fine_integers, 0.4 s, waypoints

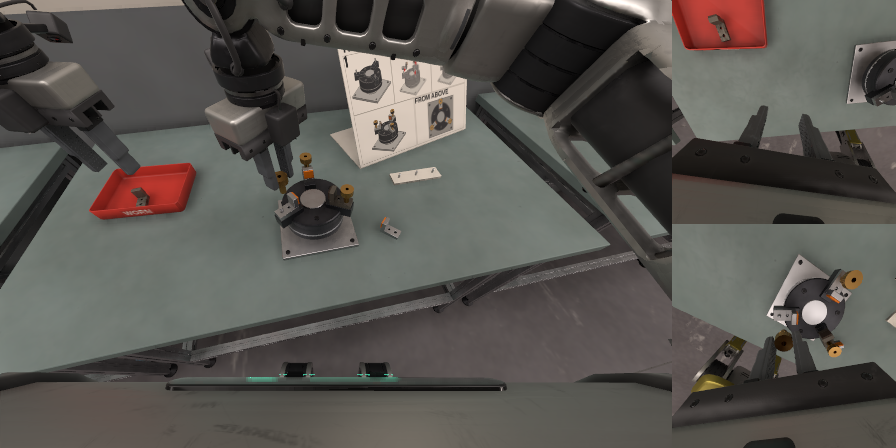R 375 90 1052, -1 0 -100, 82 -57 -1, 24. L 372 329 1078, 0 -1 -100, -12 -99 1, 45. Base. Head 0 55. Camera 112 0 1295, 57 0 -82, 0 -100 0
37537,8969,105178,-27782,-14612,101,2387,37187,32883,107840,31303,-1935,60,4451,0,0,0,8,9614

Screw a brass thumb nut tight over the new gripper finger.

37737,10275,101659,-27760,-14655,70,1806,36969,36640,108319,31413,-227,52,4451,-6,-4,1,-1,9522
